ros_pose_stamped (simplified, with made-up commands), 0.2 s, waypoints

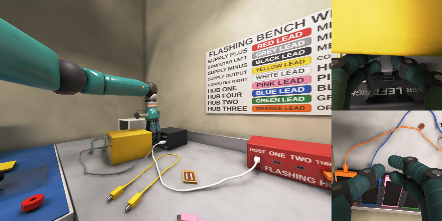R 339 -420 233, 0 0 -100, 18 98 0, 4, tips 0 -11 146, 12 10 147, -12 10 147. L 641 286 50, 0 -6 -100, 56 83 -4, 9, tips 0 13 145, 12 -12 146, -12 -14 147. Base. Head 22 0. Camera 182 34 185, 93 37 0, 37 -93 0
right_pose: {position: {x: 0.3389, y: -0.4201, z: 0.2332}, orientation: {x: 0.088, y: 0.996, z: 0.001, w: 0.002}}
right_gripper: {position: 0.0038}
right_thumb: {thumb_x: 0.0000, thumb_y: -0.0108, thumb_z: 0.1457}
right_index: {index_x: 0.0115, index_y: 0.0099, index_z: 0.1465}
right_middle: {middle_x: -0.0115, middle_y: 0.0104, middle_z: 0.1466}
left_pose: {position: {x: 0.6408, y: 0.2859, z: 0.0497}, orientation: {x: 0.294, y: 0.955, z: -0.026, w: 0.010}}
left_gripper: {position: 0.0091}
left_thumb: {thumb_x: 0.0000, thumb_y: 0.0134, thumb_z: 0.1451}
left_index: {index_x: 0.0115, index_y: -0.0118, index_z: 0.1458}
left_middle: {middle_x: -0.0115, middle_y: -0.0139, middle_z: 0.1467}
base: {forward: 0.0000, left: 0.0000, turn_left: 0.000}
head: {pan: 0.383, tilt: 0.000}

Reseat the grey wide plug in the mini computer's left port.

right_pose: {position: {x: 0.3388, y: -0.4201, z: 0.2332}, orientation: {x: 0.089, y: 0.996, z: 0.001, w: 0.002}}
right_gripper: {position: 0.0050}
right_thumb: {thumb_x: 0.0000, thumb_y: -0.0107, thumb_z: 0.1458}
right_index: {index_x: 0.0115, index_y: 0.0107, index_z: 0.1470}
right_middle: {middle_x: -0.0115, middle_y: 0.0103, middle_z: 0.1466}
left_pose: {position: {x: 0.6407, y: 0.2861, z: 0.0499}, orientation: {x: 0.294, y: 0.955, z: -0.026, w: 0.011}}
left_gripper: {position: 0.0000}
left_thumb: {thumb_x: 0.0000, thumb_y: 0.0008, thumb_z: 0.1399}
left_index: {index_x: 0.0115, index_y: -0.0032, index_z: 0.1429}
left_middle: {middle_x: -0.0115, middle_y: -0.0031, middle_z: 0.1428}
base: {forward: -0.0004, left: 0.0002, turn_left: 0.000}
head: {pan: 0.381, tilt: 0.000}
